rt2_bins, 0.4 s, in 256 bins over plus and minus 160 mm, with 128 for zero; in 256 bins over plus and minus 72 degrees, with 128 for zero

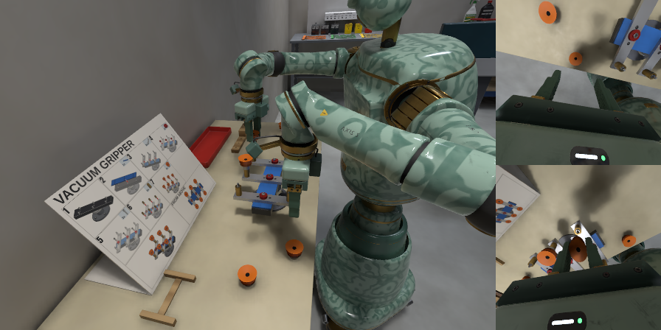R 464 42 179, 2 0 -100, -57 -82 -1, 27. L 363 355 182, 0 -1 -100, -18 -98 1, 64. Base. Camera 418 788 566, 8 -83 -55, -100 -5 -7

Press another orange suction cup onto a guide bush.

0 130 127 117 127 129 128 214 128 128 128 128 128 128 106 128 128 128
